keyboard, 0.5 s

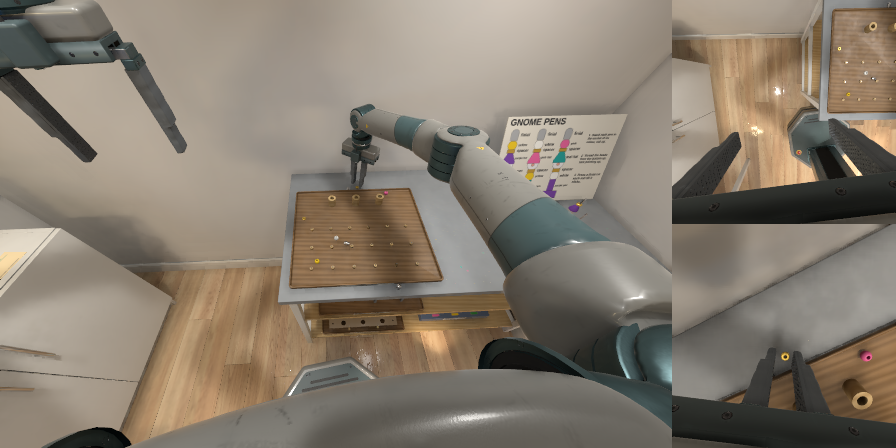R 88 608 693, 0 100 0, 85 0 -52, 24. L -326 208 319, 0 100 0, 98 0 18, 128. Base. Camera 1457, 0 79 62, 100 0 0

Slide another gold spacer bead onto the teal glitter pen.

R> d2
